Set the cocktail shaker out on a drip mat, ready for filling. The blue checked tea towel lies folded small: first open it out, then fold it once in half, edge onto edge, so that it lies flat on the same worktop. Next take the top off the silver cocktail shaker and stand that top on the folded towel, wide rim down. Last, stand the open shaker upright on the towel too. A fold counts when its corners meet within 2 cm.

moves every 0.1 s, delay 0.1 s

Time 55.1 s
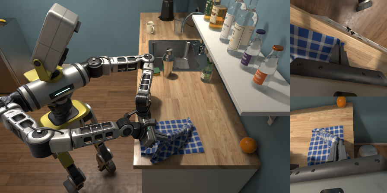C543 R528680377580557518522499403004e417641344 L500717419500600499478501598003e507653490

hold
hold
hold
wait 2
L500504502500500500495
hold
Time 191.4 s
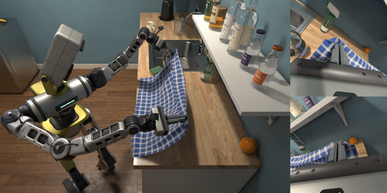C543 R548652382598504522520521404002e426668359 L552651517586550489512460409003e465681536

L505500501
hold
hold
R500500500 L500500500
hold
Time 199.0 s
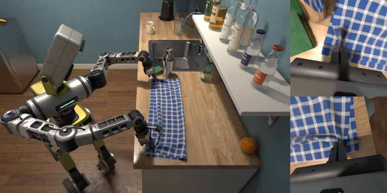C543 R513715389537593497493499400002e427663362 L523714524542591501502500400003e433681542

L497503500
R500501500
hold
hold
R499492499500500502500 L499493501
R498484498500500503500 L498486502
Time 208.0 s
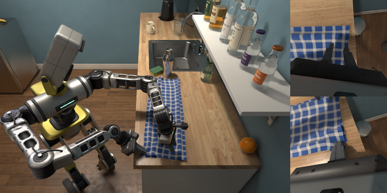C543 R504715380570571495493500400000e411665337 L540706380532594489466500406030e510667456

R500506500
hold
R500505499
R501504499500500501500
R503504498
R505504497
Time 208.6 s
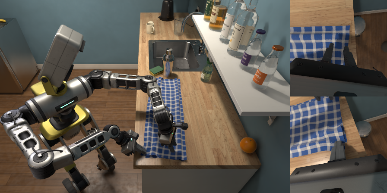C543 R505715380570572495493500400000e411665338 L540707380532594489466500406030e510667456

R506503496
R506504496
R507504496
R506504496
R506504496
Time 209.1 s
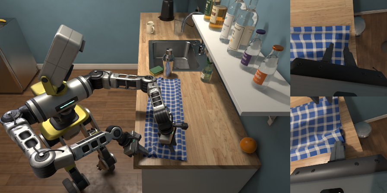C543 R508715378569572495493500400000e412666339 L540707380532594489466500406030e510667456

R505504497
R504504498
hold
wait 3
R500502499
R500500499
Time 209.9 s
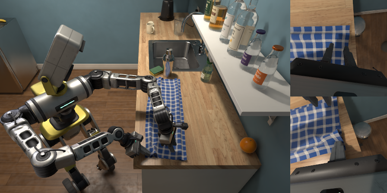C543 R510715377569572495493500400000e412666339 L540707380532594489466500406030e510667456

R501500500
R502500500
hold
R501500500
hold
hold
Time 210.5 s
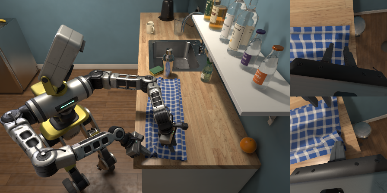C543 R510715377569572495493500400000e413666340 L540707380532594489466500406030e510667456

hold
R500498500
R500496500
R500497500500501499500
hold
R500500500500500500500
hold
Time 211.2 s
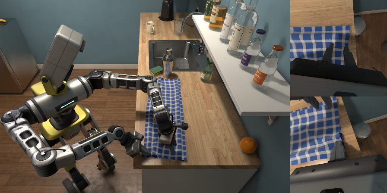C543 R510714377569572495493500400000e413666340 L540707380532594489466500406030e510667456

hold
hold
R501502500 L500509500
R502504501 L500517500
R501506501 L500521500
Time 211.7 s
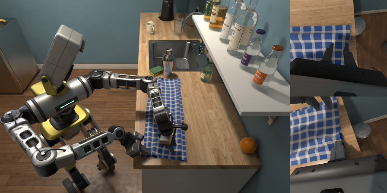C543 R511715377569572495493500400000e413666340 L540711380532594489466500406030e510668457

R500505500 L500518500
L500511500
L500504500
hold
hold
R500504500 L500501500
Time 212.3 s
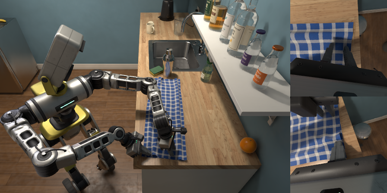C543 R511715377570571495493500400000e413666340 L540715380532594489467500406030e510671457

L500503500
L500504500
L501503500
hold
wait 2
L504503500
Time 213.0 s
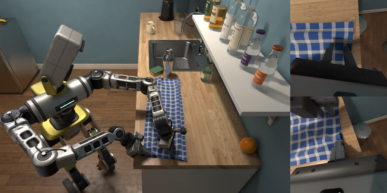C543 R511715377570571495493500400000e413666340 L540716380532594488466500406030e510671457

L508503501
L512502501
L514502502
L516503502
L517503502
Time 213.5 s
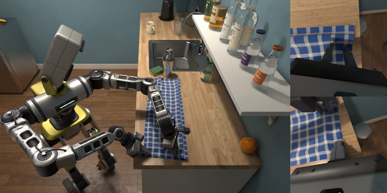C543 R511715377570571495493500400000e413666340 L546716381532594488466500406030e509671457

L518503502
L520503503
L520503503
L519503503
L519503503
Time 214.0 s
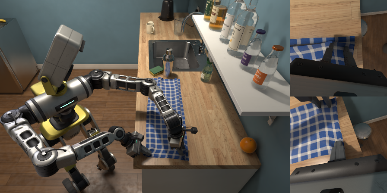C543 R511715377570571495493500400000e413667340 L553716382531594488466500406030e509671455

L519503503
L517503502
L515503503
L512503502
L508503501
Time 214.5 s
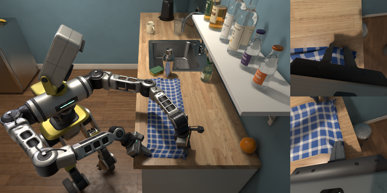C543 R511715377570571495493500400000e413667340 L560716383531594488466500406030e509670452

L505503501
hold
hold
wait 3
R499497499 L501494500
R497492500 L501485501
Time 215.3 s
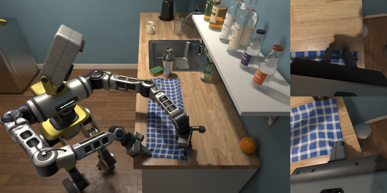C543 R511714377570572495493500400000e413666340 L561715383532594489466500406030e509670452

R493490501 L500477502
R488493502 L499475505500501499500
R486496502 L497476512
R486498502 L495477519
R491499502 L495481522
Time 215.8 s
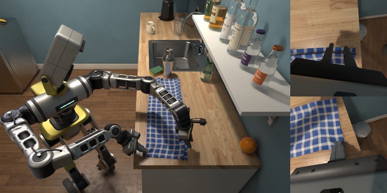C543 R505711378569572495493500400000e410664337 L560703388533594488466500406030e510666457

L495486519
L497493511
hold
L500500499
hold
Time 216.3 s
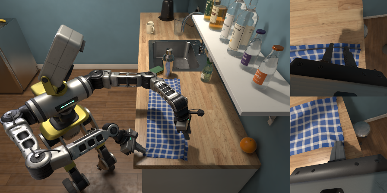C543 R504711378569572495493500400000e410664337 L559699393532594488466500406030e510665462

R500501500
R502504499 L500500500
R505508499
R504509499
R501508500
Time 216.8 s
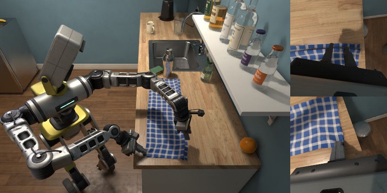C543 R505714378569572495493500400000e410665337 L559699393532594488466500406030e510664462

R500506500e500500500
R500504500
hold
hold
R502502500
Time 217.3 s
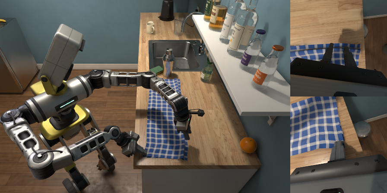C543 R505715378570572495493500400000e411665337 L559699393532594489466500406030e510664462

R504502499
R505502499
R506502498
R506502498
R506502499
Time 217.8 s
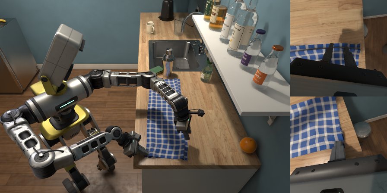C543 R508715377570572495493500400000e412666338 L559699393532594488466500406030e510664462

R504502499
R503502499
hold
hold
hold
R500495500
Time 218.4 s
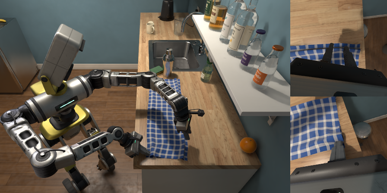C543 R509715377569572495493500400000e412666339 L559699393532594488466500406030e510664462

R499488501
R495482505
R490481511
R486480517
R483481520
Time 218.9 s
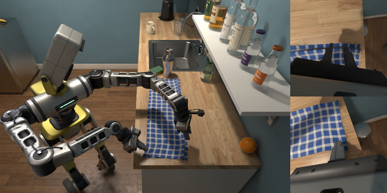C543 R505706382569572495493500400000e412661339 L559699393532594488466500406030e510664462

R483482519
R485485516e499488501
R491492510e500490502
hold
hold
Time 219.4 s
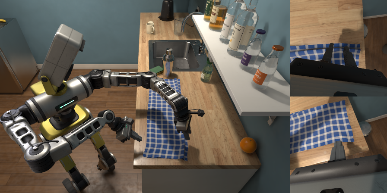C543 R499700388569572495493500400000e411656339 L559699393532594488466500406030e510664462

hold
R508507494501504503533 L491503492
R517514488501507506500 L482507484
R520519486501509507500 L476510478
R519520486501509506500 L476510478
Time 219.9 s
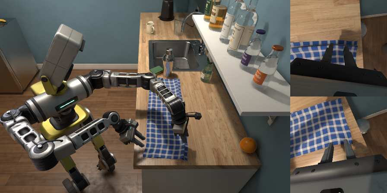C543 R506706384562577489482500402033e415658343 L551702386533594488466500406030e510665459

R512520491501506504500 L477509479e498500487
R506518496 L481508482
R501512499 L488504489
R500504500
hold
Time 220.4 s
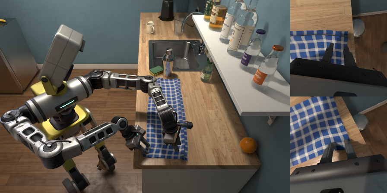C543 R508713382560579487479501402033e418662346 L545705380533594489466500406030e509666455

hold
R500501500
R500507500
R500513500
R500512500
R499509500
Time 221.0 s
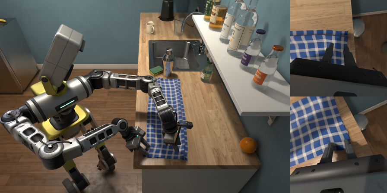C543 R508715382561578487479501402033e418664346 L545704380533594488466500406030e509666455

R500508500
R500507500
R499506500
R500505500499500502490
R500504502499500502490
R500504504500500501490
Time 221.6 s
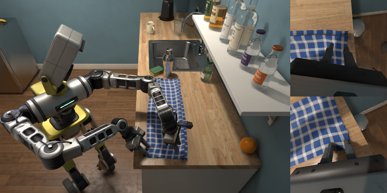C543 R508715382561578487479500402023e418664346 L545704380533594488466500406030e509666455

R500504504500500501493
R501504505500500501490
R501504505
R501504505500500501496
R500504505
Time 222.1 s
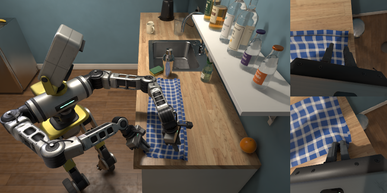C543 R509715385561578487479500402006e419664348 L545704380533594489466500406030e509666455

R500504504
hold
hold
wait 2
R500504501500499501495
hold
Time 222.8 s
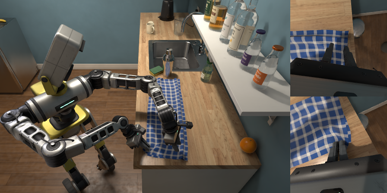C543 R509715385561578487479500402002e419664348 L545704380533594488466500406030e509666455

R500504501
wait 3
R500498501501500501500
R500492501
R501487500
R500487500
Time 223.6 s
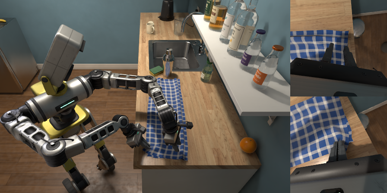C543 R509712386560579488480500402002e419662348 L545705380532594489466500406030e509666455

R500492500
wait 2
R500500500
R501500500 L499501500
R506502500500496498500 L497506500
R510504500500491496500 L496512500
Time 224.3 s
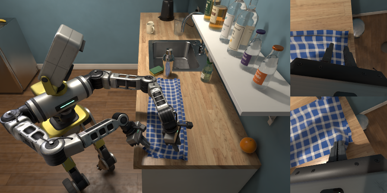C543 R510710386560579488480500402002e419662348 L545705380532594488466500406030e509666455

R511507499499490495500 L495515500
R509508499499492496500 L495514500
R504510500 L497508501
R501510500500499499500 L499503500
R500509500
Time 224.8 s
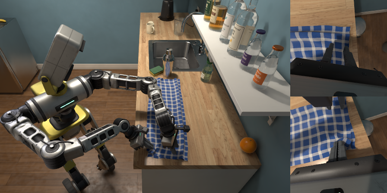C543 R514714386566575495493500400002e419666347 L542711380533594489466501406030e509669456

R500507500500500500511
R499508497
R499507494500500501513 L500501500
R499508491
R499508491500500502511
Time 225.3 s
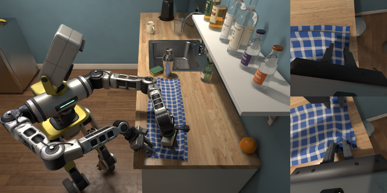C543 R514715385567574496493500400023e418667346 L542711380533594488466500406030e509669456

R499508491
R499509491
R499509493
hold
hold
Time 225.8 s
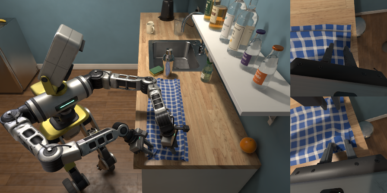C543 R513715382568574496494500400033e417667344 L542711380533594488466500406030e509669456

hold
hold
L501501499
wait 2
L501506499
L501511498
L501513498
L501511499
L501507499
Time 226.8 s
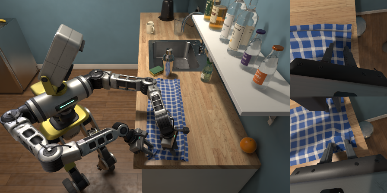C543 R513715382568574496494500400033e417667344 L542715379532594488466500406030e509671456

L501503499
hold
hold
L500503500
L501505500
L501507499
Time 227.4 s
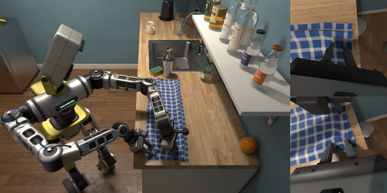C543 R513715382568574496494500400033e417667344 L542716379533594488466500406030e509671456

hold
L501506500
L501505500
L503504500
L506504499
L511504499
L515504499
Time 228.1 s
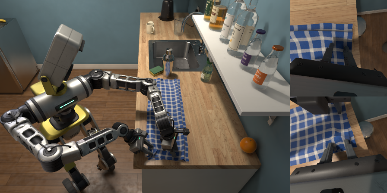C543 R513715382568574496494500400033e417667344 L544716379533594488465500406030e509671455

L518504499
L520504499
L521504499
L521504499
L521504499
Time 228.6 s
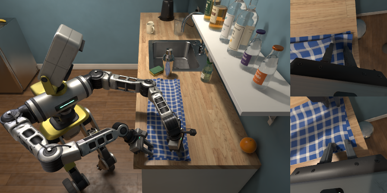C543 R513715382568573496494500400033e417667344 L552716379532594488465500406030e508671451

L521503499
L521503498
L521504498
L519504499
L517504500
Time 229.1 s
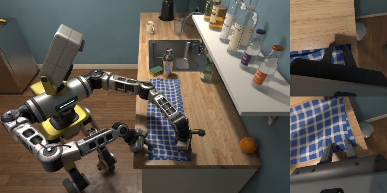C543 R513715382568573496494500400033e417667344 L562715378532594488465500406030e507670445

L514504499
L511504499
hold
L504503500
hold
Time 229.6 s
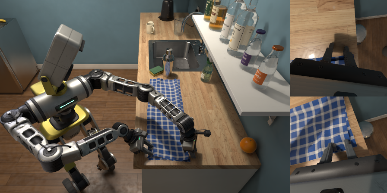C543 R513715382568574496494500400034e417667344 L567716378532594488465500406030e505670441

hold
hold
R499502498 L501492499
R498495498500501503500 L500482499500499500500
R496487501 L500476501
R492481505 L499476504
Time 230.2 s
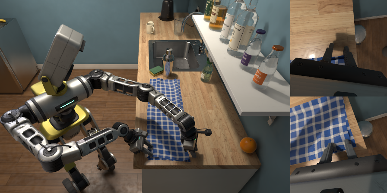C543 R513713381566575495493500400034e417665344 L567711377533594489466500406030e505667441

R484480509 L498476511
R479479512 L496477518500500501500
R478481513e494483495 L494477529
R481484511 L492477538
R489491506 L492477543
